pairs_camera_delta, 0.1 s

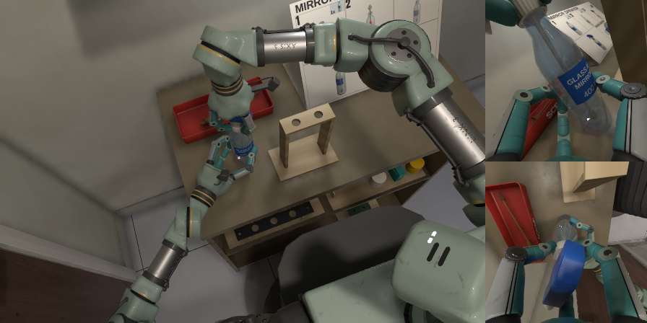R -13 -86 797, 10 41 91, -29 88 -37, 27, tips 0 -25 145, 19 8 146, -16 11 146. L -17 -48 906, 48 -82 32, 87 40 -28, 40, tips 0 50 146, 9 -14 141, -11 -14 141. Base. Camera 883, -10 -41 -90

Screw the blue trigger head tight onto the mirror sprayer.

R: position x=+0 y=+0 z=+3 rotation rx=+2.0 ry=+9.9 rz=+21.8 grip=-15 thumb thumb_x=+2 thumb_y=+30 thumb_z=-17 index index_x=-34 index_y=-21 index_z=-27 middle middle_x=+23 middle_y=-23 middle_z=-19 | L: position x=-1 y=+0 z=+1 rotation rx=-0.2 ry=+0.1 rz=-0.2 grip=-15 thumb thumb_x=+0 thumb_y=-41 thumb_z=-12 index index_x=+8 index_y=+26 index_z=-4 middle middle_x=-8 middle_y=+24 middle_z=-4 | base forward=+0 left=+0 turn_left=+0.0
